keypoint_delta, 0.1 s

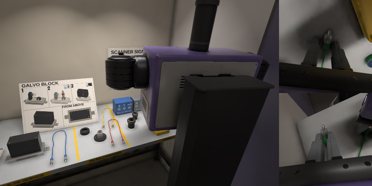R 352 539 985, 18 74 -65, -98 6 -21, 12. L 246 613 940, 5 100 3, -95 3 31, 30. Base. Camera 627, 2 41 91, 100 -5 0

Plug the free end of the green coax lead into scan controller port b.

R500500500488501497512499502 L500500500528499491472501509 B500500500
